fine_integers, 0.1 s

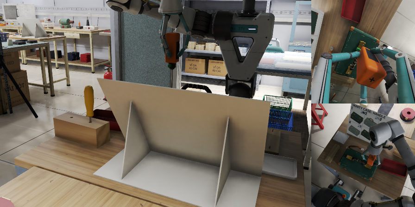R 410 -190 1055, -10 1 -100, -99 3 10, 35, tips 0 -15 196, 26 13 199, -23 15 199. Camera 1371 243 1222, -84 -43 -32, -46 89 1
40967,-19022,105533,21439,-22019,-1134,3462,0,-1505,19623,2565,1349,19871,-2278,1468,19854

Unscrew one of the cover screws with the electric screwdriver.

40964,-19039,105372,21440,-22009,-1124,1971,0,899,18694,-1286,-723,18278,1273,-781,18344
